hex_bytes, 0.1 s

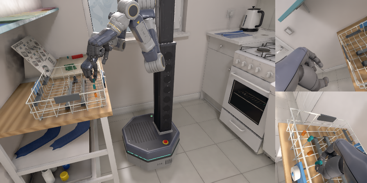R -281 412 881, 0 100 0, -51 0 -86, 1, tips 16 36 125, 16 59 126, 6 44 68, -10 41 60, -21 40 55. L -177 231 667, -17 98 -4, 86 17 49, 17, tips 15 -24 124, 15 -69 125, 6 -43 75, -10 -41 66, -21 -40 59. Base. Camera 1328, -3 50 87, 100 6 0

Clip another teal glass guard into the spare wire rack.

7FE802816800800800FFE7FE7D180E7F384981D800800800800800800800800800800800800800800800D2C800800800800800800800800800800800800800800800800800800
